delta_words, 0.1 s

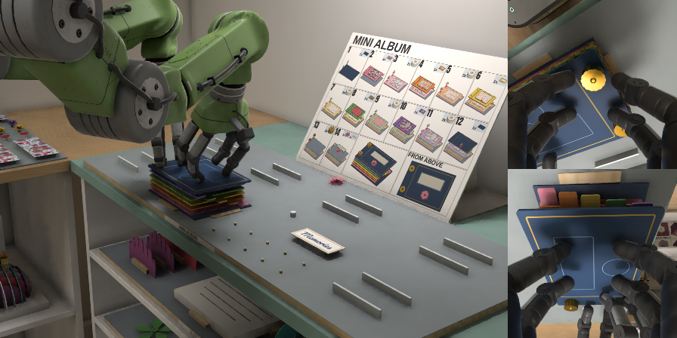R -76 394 1175, -21 93 30, -82 0 -57, 36, tips 18 -26 146, 18 26 146, -18 26 147, -18 -26 147. L -150 397 1247, 7 100 0, -7 0 100, 31, tips 19 24 147, 18 -23 147, -18 -23 147, -18 23 146. Base. Camera 1277, 0 32 95, 100 -1 0

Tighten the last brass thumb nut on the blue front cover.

R down 2 tipaway 0 open 1i500501501m500500500r500500500 L left 3 away 8 ccw 27 open 1t500500500i500500500m500500500r500500500 B500500500
